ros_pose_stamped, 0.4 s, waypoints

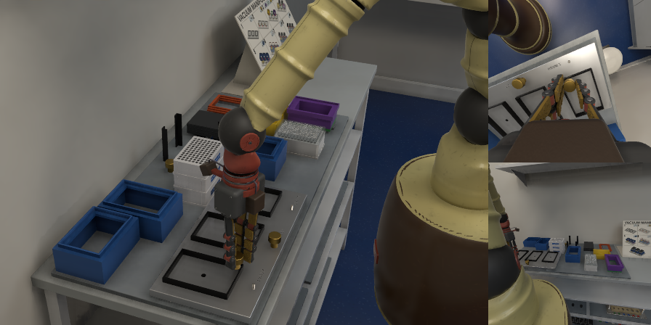R 510 212 955, 1 0 -100, 56 83 0, 26. Base. Camera 443 1133 1752, 5 -84 -53, -100 -8 3
pose: {position: {x: 0.5100, y: 0.2117, z: 0.9555}, orientation: {x: 0.294, y: 0.956, z: 0.000, w: 0.003}}
gripper: {position: 0.0260}
base: {forward: 0.0000, left: 0.0000, turn_left: 0.000}

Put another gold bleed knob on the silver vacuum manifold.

pose: {position: {x: 0.4806, y: 0.2292, z: 0.9541}, orientation: {x: 0.012, y: 1.000, z: 0.001, w: 0.001}}
gripper: {position: 0.0208}
base: {forward: 0.0000, left: 0.0001, turn_left: 0.000}
